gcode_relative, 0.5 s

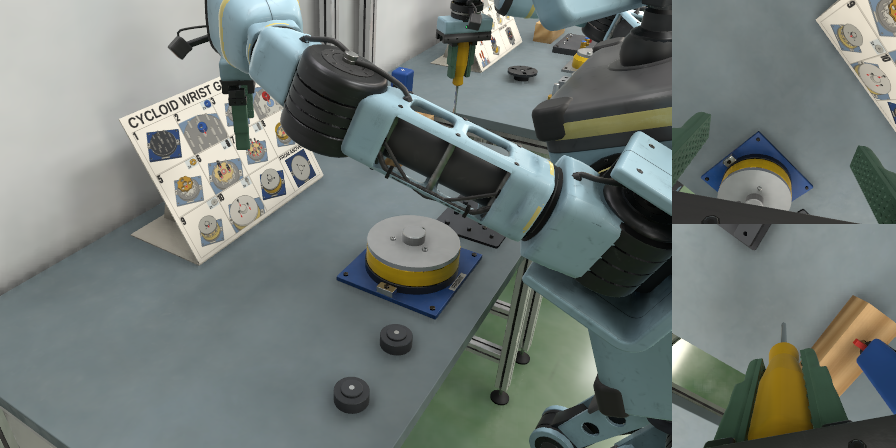R 506 -415 235, 1 0 -100, 67 74 1, 27. L 618 188 300, 0 0 -100, 60 -80 0, 110. Base. Camera 12 855 688, 46 -70 -54, -84 -54 0

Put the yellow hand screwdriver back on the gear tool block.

T1 G91 G1 X59.8 Y-40.9 Z-0.3 A0.3 B0.0 C-21.2 S0.3
